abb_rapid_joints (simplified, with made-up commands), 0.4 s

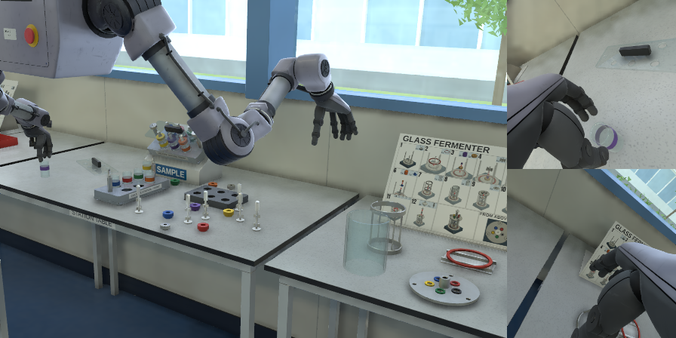R joints 18 28 105 24 -85 11, 551 -419 1104, 0 0 -100, 100 -9 0, 96, tips 15 -12 123, 26 105 124, 5 106 125, -16 106 122, -40 102 103. L joints -4 47 62 35 -33 27, 381 709 882, 0 0 -100, -79 -61 0, 46, tips 14 -16 124, 23 -77 125, 5 -77 125, -11 -40 66, -27 -38 59. Torso joints 609. Base. Camera -751 -1150 1425, 77 58 -27, 61 -79 3
T_ROB_R: MoveAbsJ [18.4,28.5,104.8,24.1,-85.0,11.3], v10, fine, tool0;
T_ROB_R: g_MoveTo 96.0;
T_ROB_R: Set_thumb [15.0,-12.1,123.1];
T_ROB_R: Set_index [25.9,105.5,124.4];
T_ROB_R: Set_middle [5.0,106.3,125.3];
T_ROB_R: Set_ring [-16.1,106.2,121.7];
T_ROB_R: Set_little [-39.7,102.1,103.2];
T_ROB_L: MoveAbsJ [-3.7,46.8,61.7,35.0,-32.9,27.1], v10, fine, tool0;
T_ROB_L: g_MoveTo 46.0;
T_ROB_L: Set_thumb [14.4,-16.2,123.9];
T_ROB_L: Set_index [23.2,-77.0,125.1];
T_ROB_L: Set_middle [5.0,-77.4,125.2];
T_ROB_L: Set_ring [-11.3,-39.9,65.6];
T_ROB_L: Set_little [-27.1,-38.0,59.2];
Set_torso [608.9];
Set_base [0.0,0.0,0.0];

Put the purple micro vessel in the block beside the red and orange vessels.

T_ROB_R: Set_thumb [15.0,-11.9,123.1];
T_ROB_R: Set_index [25.9,105.4,124.4];
T_ROB_R: Set_middle [5.0,106.2,125.3];
T_ROB_R: Set_ring [-16.1,106.2,121.8];
T_ROB_R: Set_little [-39.7,102.0,103.2];
T_ROB_L: MoveAbsJ [-3.3,46.5,61.2,34.4,-32.6,27.0], v10, fine, tool0;
T_ROB_L: g_MoveTo 45.9;
T_ROB_L: Set_thumb [14.5,-16.1,123.9];
T_ROB_L: Set_index [23.4,-76.5,124.9];
T_ROB_L: Set_middle [5.0,-78.0,124.5];
T_ROB_L: Set_ring [-11.4,-39.9,65.7];
T_ROB_L: Set_little [-27.4,-38.0,59.3];
Set_base [-0.2,-0.2,0.0];
